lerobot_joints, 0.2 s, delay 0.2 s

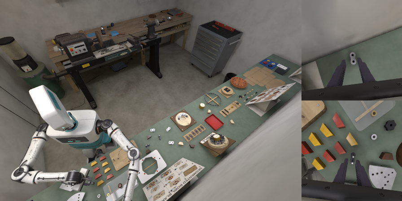R joints 96 0 -95 89 96 -86 13, 388 78 926, 0 0 -100, 97 -25 0, 26. L joints 91 47 -92 59 83 -76 31, 641 426 921, 26 8 -96, 29 -96 0, 40. Torso joints 349. Base. Camera 530 561 2095, -61 3 -79, 6 100 -1
{"right_j1.pos": 96.3, "right_j2.pos": -0.2, "right_j3.pos": -94.5, "right_j4.pos": 88.6, "right_j5.pos": 96.3, "right_j6.pos": -85.8, "right_j7.pos": 13.0, "right_grip.pos": 20, "left_j1.pos": 90.5, "left_j2.pos": 46.6, "left_j3.pos": -91.5, "left_j4.pos": 59.5, "left_j5.pos": 82.9, "left_j6.pos": -75.6, "left_j7.pos": 30.9, "left_grip.pos": 31, "t1.pos": 348.6, "forward.pos": 0.0, "left.pos": 0.0, "turn_left.pos": 0.0}

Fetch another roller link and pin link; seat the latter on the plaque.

{"right_j1.pos": 95.8, "right_j2.pos": -0.4, "right_j3.pos": -94.8, "right_j4.pos": 88.5, "right_j5.pos": 95.8, "right_j6.pos": -85.6, "right_j7.pos": 12.7, "right_grip.pos": 20, "left_j1.pos": 89.8, "left_j2.pos": 46.4, "left_j3.pos": -91.5, "left_j4.pos": 59.2, "left_j5.pos": 82.6, "left_j6.pos": -74.7, "left_j7.pos": 30.9, "left_grip.pos": 31, "t1.pos": 348.6, "forward.pos": -0.2, "left.pos": 0.0, "turn_left.pos": 0.0}
